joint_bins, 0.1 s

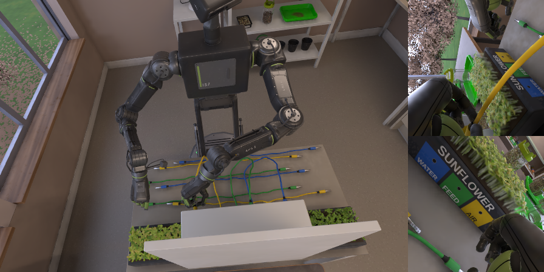R joints 13 47 -16 106 28 -69 18, 489 -370 61, 2 -19 -98, 100 6 1, 12, tips 17 27 106, 17 66 108, 6 43 74, -10 40 66, -22 39 60. L joints 78 6 -81 76 56 -45 -28, 589 -138 208, 64 0 -77, 1 100 0, 0, tips 18 -37 105, 19 -54 107, 7 -44 63, -10 -41 57, -21 -40 52. Torso joints 460. Base. Camera 831 -43 1035, -55 -4 -83, 7 99 -10

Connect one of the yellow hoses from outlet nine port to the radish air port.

128 128 128 128 128 128 128 34 128 128 128 128 128 128 128 128 128 128 128 128 128 128 128 128 127 128 125 130 129 125 0 128 126 126 128 129 126 128 128 128 128 127 128 128 127 127 128 128 128 128
